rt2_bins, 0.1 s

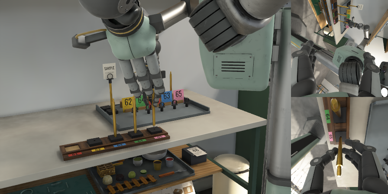R 384 -263 158, -2 3 -100, 68 -74 -3, 7, tips 0 -11 145, 23 22 146, 0 13 144, -23 22 146. L 206 366 450, 11 -87 -47, 24 -44 87, 126, tips 0 76 145, 23 -74 147, 0 -74 147, -23 -74 147. Base. Camera 14 924 527, 31 -91 -27, -95 -32 -3

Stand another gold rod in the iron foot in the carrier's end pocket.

0 129 128 128 128 128 128 255 128 128 128 128 128 128 128 128 128 128 128 128 128 128 128 128 128 128 0 128 128 128 128 128 128 128 128 128 128 128 128 128 128 128
